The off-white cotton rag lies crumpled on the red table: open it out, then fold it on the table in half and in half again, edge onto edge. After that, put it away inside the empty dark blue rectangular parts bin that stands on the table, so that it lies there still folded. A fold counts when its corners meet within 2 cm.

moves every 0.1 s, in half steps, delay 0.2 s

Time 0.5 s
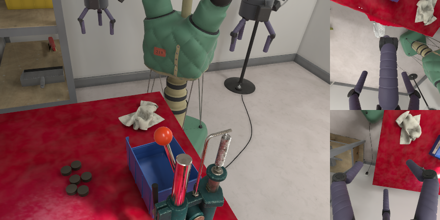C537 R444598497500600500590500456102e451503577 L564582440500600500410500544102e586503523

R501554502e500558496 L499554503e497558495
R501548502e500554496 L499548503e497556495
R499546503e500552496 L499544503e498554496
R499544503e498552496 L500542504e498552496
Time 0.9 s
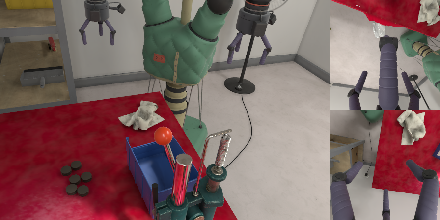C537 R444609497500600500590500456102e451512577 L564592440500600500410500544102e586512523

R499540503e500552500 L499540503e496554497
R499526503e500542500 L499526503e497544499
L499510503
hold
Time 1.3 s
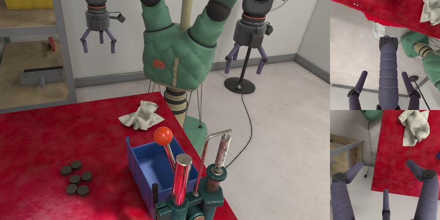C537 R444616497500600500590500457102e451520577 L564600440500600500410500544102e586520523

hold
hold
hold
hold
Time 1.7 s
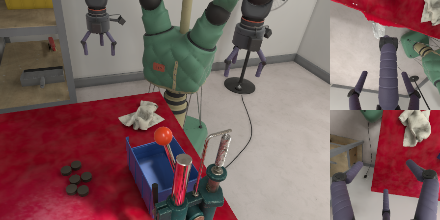C537 R444617497500600500590500457102e452521578 L564600440500600500410500544102e586521523

R508506503500506496500 L492506511500496500497
R515518504499512489496 L482516522500490500491
R530536503501524479500 L465534539500480500500
R541550502501534471493 L453550554500472500484
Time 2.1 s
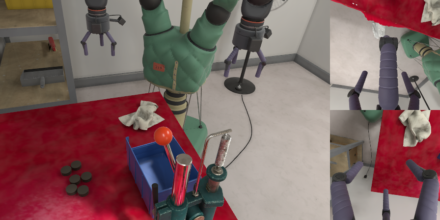C537 R445618497501600500589499455102e451521577 L564601441500600500410500543102e586521524

R551562504501542464500 L440562564500466500500
R555568504501546460500 L436568571500462500491
R558572505500548458496 L434570574500460500500
R558572505500548458493 L434570574500460500492
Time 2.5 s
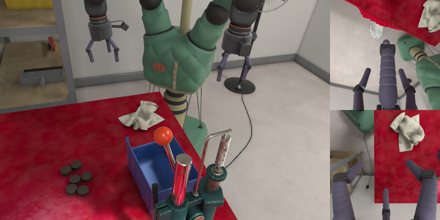C537 R452627498517598499578486439095e449525575 L556610449500600500404500528083e585519527

R560574504500548458500 L434570574500460500500
R558572505500548458500 L434570574500460500492
R560574504500548458497 L434572574498460501500
R561574506500548458494 L434572574498460501492
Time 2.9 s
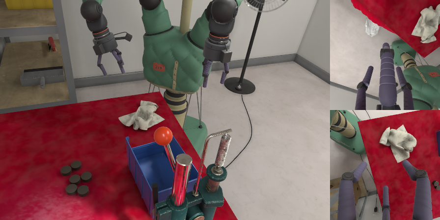C537 R462639498540591492552470420088e444531572 L545622461500600500400500504068e582519528

R561574506500550458500 L433572572498460501500
R561572506500550458497 L434570574500460500493
R558570505501548460500 L436568571500462500500
R556566506500544462500 L441564566501464502497
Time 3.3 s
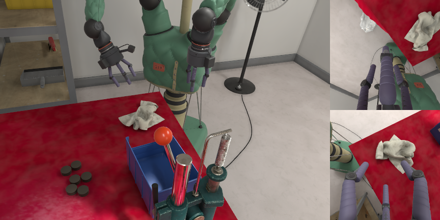C537 R472652498556580478519462410080e440539569 L533635473501600499402500481053e577521527

R545554505500534469500 L453552554501472502500
R533538504500526478500 L465536539501480502500
R519520502498514487500 L483518524500488500500
hold
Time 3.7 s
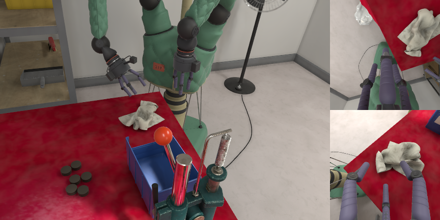C537 R481663499565567464489462408079e437549566 L524646483501600500407501462046e571524525

hold
hold
R501496502500500500500
hold
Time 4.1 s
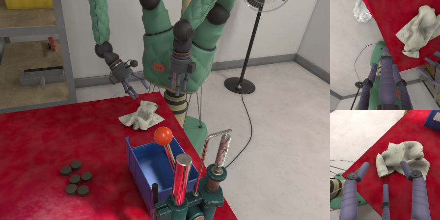C537 R482665499566564461483462409079e437550566 L522648485501600500409501459046e570524525

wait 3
R502496504 L501496502
hold
hold
R501496502
L501496502
hold
hold
R506502499
R512508497
R524516491
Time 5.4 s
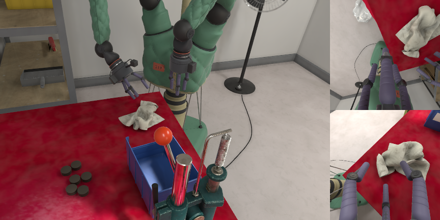C537 R482665499566564461483462409079e437550567 L522647485501600500409501459046e570524525

R531520487
R540518487
R543512493
R543504506
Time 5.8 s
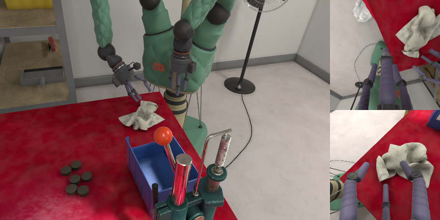C537 R487668497566564461483462409079e439553563 L522647485501600500409501459046e570524525

R539500521
R532498538
R528500549
R522498556
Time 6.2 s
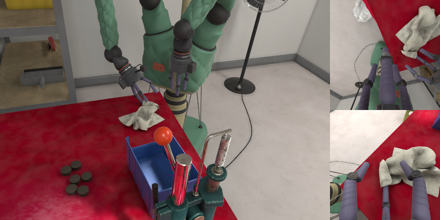C537 R494669499566564461484462409079e443553563 L522647485501600500409501459046e570524525

R520496559
R512484557
R502472550503502501496 L499498503
R480456532509506505500 L497498508500496500500
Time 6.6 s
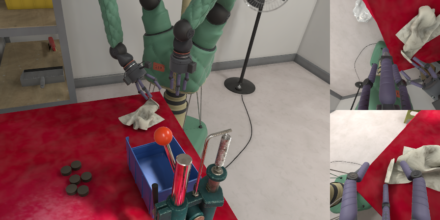C537 R497669508566564461483462409079e443551567 L522647485501600500409501459046e570524525

R460448513517510507491 L494500514500492500500
R438450487527516514500 L490502520500486500500
R429460472535520517500 L486504522498482501500
R424470461537522518494 L487506524498482501500
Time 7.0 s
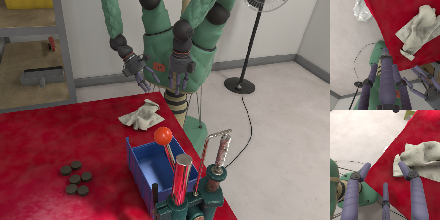C537 R492662512561570463480468407070e443541573 L521648487501600500410501455046e569524525

R426476458537522518500 L485506525500482500500
R431480458536522518500 L484506526500482500500
R440484453536526518494 L479506526500482500500
R449494445535528521500 L472510529498482501500
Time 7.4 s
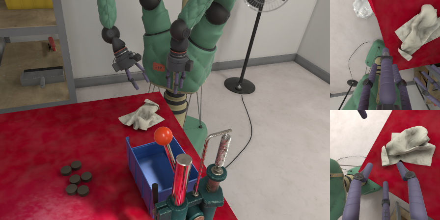C537 R479657505550582472470486406064e442534570 L519649491501600500416500446046e568524526

R457502434534532524494 L465514533496480500500
R467512423531536527500 L457518534496480500500
R475518412530540530500 L448522539495478498500
R482524407530542530496 L440524542493478499500
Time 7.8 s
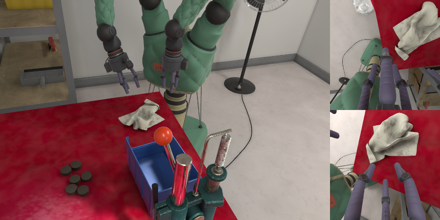C537 R471658495535592482456500410052e445535562 L513652496501600498423500437046e563526527

R485526405530542530500 L433530546493478499500
R487524418526536527500 L425534547491478500500
R493516439519528522500 L421540547493478499500
R496508464511518514500 L425538543493482499500
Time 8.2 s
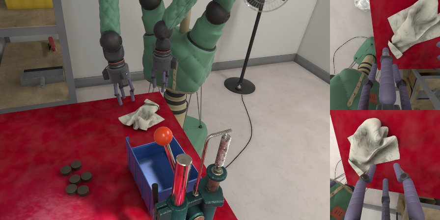C537 R469662479516598494436506423048e453544548 L502657503503600494431498427046e553529528

R499502485 L439532534493486499500
R498500496501504502497 L458520524
L479510512
R501498502500500500497
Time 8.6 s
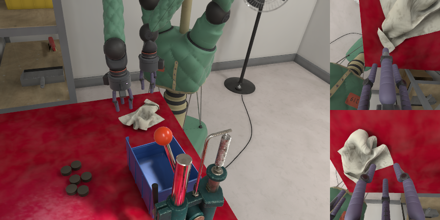C537 R468664474510600498430505429048e457548544 L491663509505599490438495422046e542534529

hold
hold
L501496502
hold
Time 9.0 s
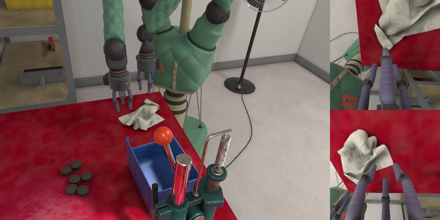C537 R468664474510600498430505429045e457548544 L490664509504599490438495421046e541535529

hold
R487496506499500498500 L500496500504504498500
R473494513 L499498498510512497500
R447492523497500495500 L499498494520524495500
R427490533496500495500 L498498492529534491500
R408490540495500494500 L499498489535542490500
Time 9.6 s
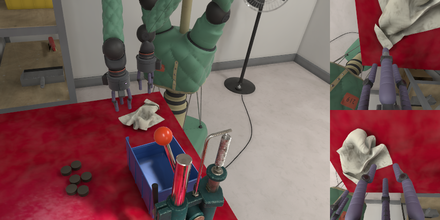C537 R465663475510599497430506429045e454547545 L490663509505600493435498424046e540535528

R403490542495500494500 L497498490539546488500
R408490540497500493500 L498498487541548489500
R422490536497500493500 L498500486544548490500
R439492530 L498500483545546492500
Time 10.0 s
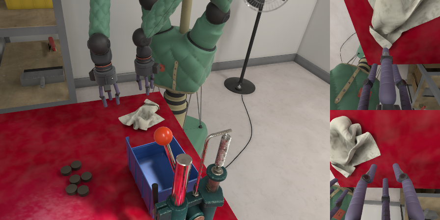C537 R450662481514599494430506429045e444545553 L490664507512599511420516442046e537539521

R452494525496500497500 L498502481548544493497
R461496521496500497500 L498502481548542493500
R465496519495500498500 L498504481548542493500
R468496520496500497500 L498504481548542493500
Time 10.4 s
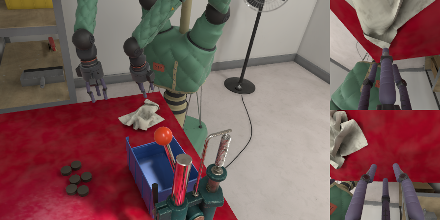C537 R440662486517598493430507429045e438545557 L489664504523592532410532472046e531549513

R468496520496500497500 L498504481548542493500
R468494520496500497500 L498506481548540493500
R468496517496500497500 L498508483546538494500
R474496515496500497500 L499516489539532494500
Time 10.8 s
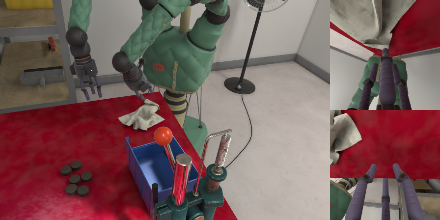C537 R434661489519598490430506429045e435544561 L488665500537579549408540505043e523564507

R481496511 L501522493529526495500
R490496507497500499500 L504524498516516497500
L504520500
L505512502
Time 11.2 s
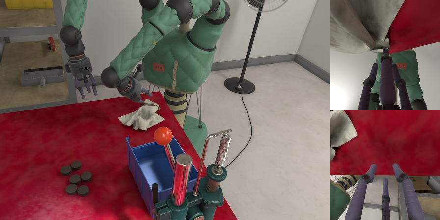C537 R429661491521597488430506429045e433544563 L488668498549566558413539530043e516579505

hold
R501496502 L504500503500500500500
hold
hold
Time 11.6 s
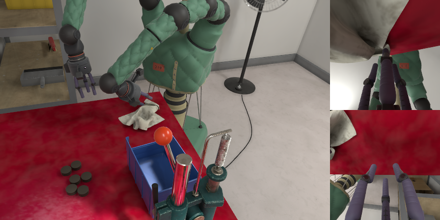C537 R429661491521597488430506428045e433544563 L488671498550564558414539532043e516581505

hold
L507500501
L511502504
L518504509
L520504515500500500494
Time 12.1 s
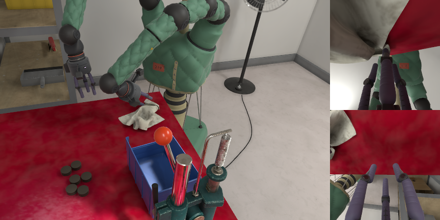C537 R428661492521597488430506428045e432544563 L488671498550564558414539532043e516581505

L519500517
L517498516500500500485
L513498514
L510498511501500502472
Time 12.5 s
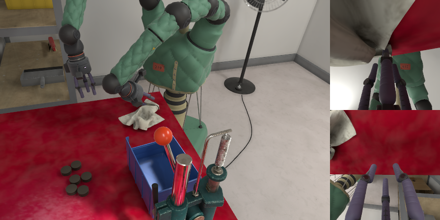C537 R429661492521597488430506428045e432544563 L491672500551564558414539532043e518578505

L506502508
L503502505500500500485
L502502504500500500500
L501502502
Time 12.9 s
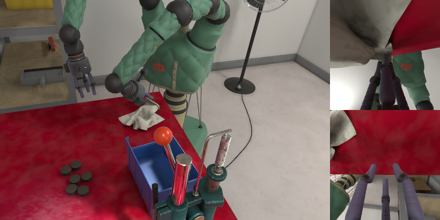C537 R429661492521597488430506428045e432544563 L492672502550564558413538532013e518577505

hold
L503500501
L503500501
hold
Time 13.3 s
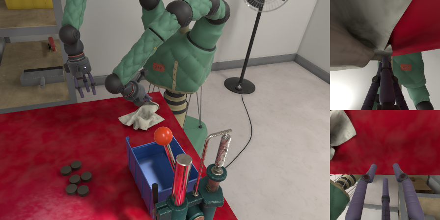C537 R429661492521597488430506428045e432544563 L492673502550564558414538532004e518578505

hold
hold
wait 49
R504496500 L503496501494500505500
R508496498 L502492504486500511500
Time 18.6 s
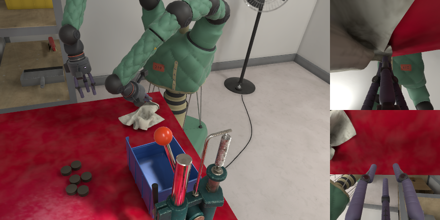C537 R429661492521597488430506428045e432544563 L492673502550564558414538532004e518578505

R512496497 L503488507475500521500
R516496497 L505486511466500530500
R522498494 L507484510457500536500
R531498490501500502500 L508484512453500540500
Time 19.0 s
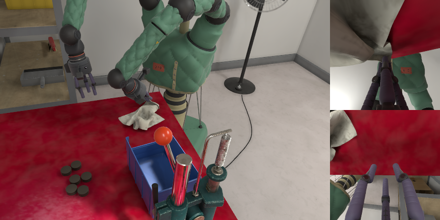C537 R430661491521597488430506429045e433544563 L493672503544575550410534528004e522568507

R544500481504500503500 L508486512448500540500
R560502473504500505500 L509488514448502539500
R577506465507500505500 L507490514446502535500
R590508461508500507500 L507492514447502532500
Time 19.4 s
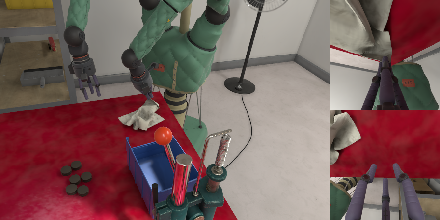C537 R436662488520597489430506429045e436544560 L494671505524594525404519521004e533548514

R597510458509500509500 L504492513452502530500
R601514456507500510500 L503494512459502526500
R600520454507500510500 L503494510473502517500e517480525
R596526456506500508500 L502496508485502510500
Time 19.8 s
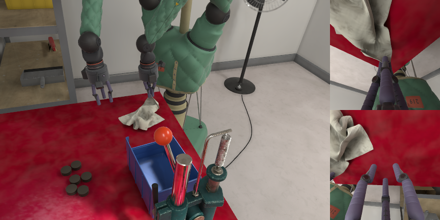C537 R451664481515599494430506429045e445546551 L495670507507600497402508518004e540538523

R578524464503500507500
R559518474503500505500 L501498502496500502500
R533506486
hold
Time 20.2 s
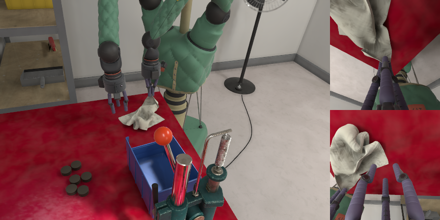C537 R465668474510599498430506429045e455551543 L495670508503599490402505519004e541537525

hold
hold
R501514502
R501530502
R501546502
